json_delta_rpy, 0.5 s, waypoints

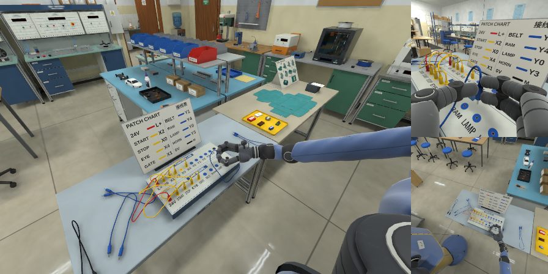R 693 -345 133, 49 85 -19, 87 -50 2, 3, tips 0 -14 159, 15 10 160, -15 13 161. Base. Head -23 38. Camera 134 -43 751, 72 -30 -62, -39 -92 0

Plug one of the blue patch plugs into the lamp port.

{"arm": {"position": {"x": -1.2, "y": 0.4, "z": -27.3}, "rotation": {"roll": 0.3, "pitch": -0.4, "yaw": -0.3}, "grip": 0.00, "thumb": {"thumb_x": 0.0, "thumb_y": 13.7, "thumb_z": -8.9}, "index": {"index_x": 0.0, "index_y": -9.6, "index_z": -5.8}, "middle": {"middle_x": 0.0, "middle_y": -13.3, "middle_z": -7.7}}, "head": {"pan": -0.1, "tilt": 0.0}}
